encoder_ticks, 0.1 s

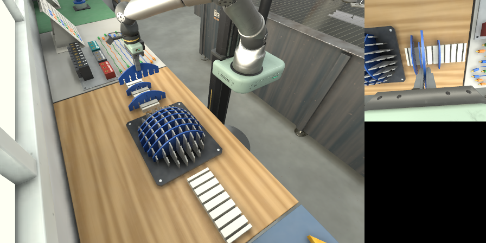R joints 65 47 -65 93 45 70 -51, -121 -519 188, 0 0 -100, -100 -1 0, 5. Torso joints 563. Base. Camera 662 -721 674, -59 32 -74, 49 87 -2
2792,2583,1306,3110,2564,2841,1467,5,563,0,0,2048

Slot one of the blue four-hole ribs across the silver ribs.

2695,2566,1290,3147,2558,2833,1530,0,564,0,0,2048
